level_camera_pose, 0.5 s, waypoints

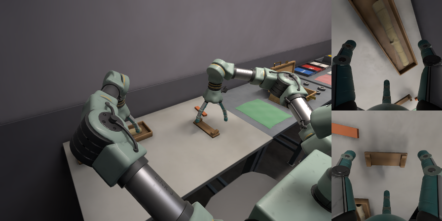R 233 525 761, 0 100 0, 10 0 -99, 142, tips 0 -83 146, 71 41 147, -71 41 146. L -190 497 603, -13 97 20, -52 -24 82, 142, tips 0 83 147, 71 -41 147, -71 -41 147. Base. Camera 618, 1 55 83, 100 -2 0
R558631440500600500510500401142t500500500i500500500m500500500 L453624401487597520448476582142t500500500i500500500m500500500 B500500500

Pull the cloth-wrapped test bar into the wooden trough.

Rt500499500 L459618390487597520448476582142t500499501m499500501
